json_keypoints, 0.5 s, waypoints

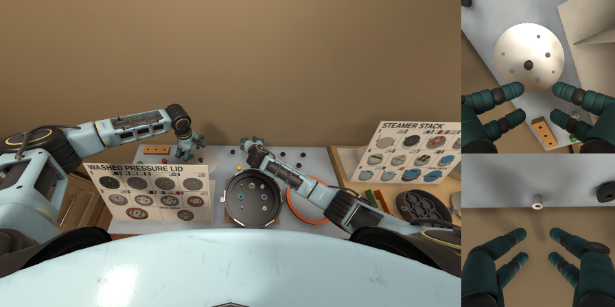R 555 -104 78, 75 -2 -66, 2 100 0, 28, tips 19 -22 131, 19 22 131, -19 22 131, -19 -22 131. L 468 171 132, 0 0 -100, -90 44 0, 28, tips 19 22 109, 19 -22 109, -19 -22 109, -19 22 109. Base. Head 0 60. Camera 120 0 730, 49 0 -87, 0 -100 0
{"right": {"points": [465.5, -101.9, 157.0, 554.9, -127.7, 77.5, 556.0, -79.8, 77.6], "thumb": [18.5, -22.0, 130.8], "index": [18.6, 22.1, 131.0], "middle": [-18.6, 21.8, 130.5], "ring": [-18.6, -21.7, 130.8]}, "left": {"points": [467.7, 171.3, 252.2, 445.8, 181.8, 132.2, 489.3, 160.6, 132.2], "thumb": [18.6, 22.2, 109.1], "index": [18.6, -22.3, 109.2], "middle": [-18.6, -22.2, 109.1], "ring": [-18.6, 22.0, 109.1]}, "base": [0.0, 0.0, 0.000], "head": [-0.001, 1.052]}

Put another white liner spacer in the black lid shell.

{"right": {"points": [470.8, -99.1, 113.8, 559.8, -126.6, 34.4, 561.7, -79.0, 34.5], "thumb": [18.5, -21.5, 130.8], "index": [18.6, 21.8, 130.9], "middle": [-18.6, 22.0, 130.6], "ring": [-18.6, -21.9, 130.9]}, "left": {"points": [468.1, 171.6, 251.9, 446.0, 182.2, 131.9, 489.9, 160.8, 131.9], "thumb": [18.6, 21.8, 108.9], "index": [18.6, -22.2, 109.0], "middle": [-18.6, -22.5, 109.2], "ring": [-18.6, 22.3, 109.2]}, "base": [0.1, 0.1, 0.000]}
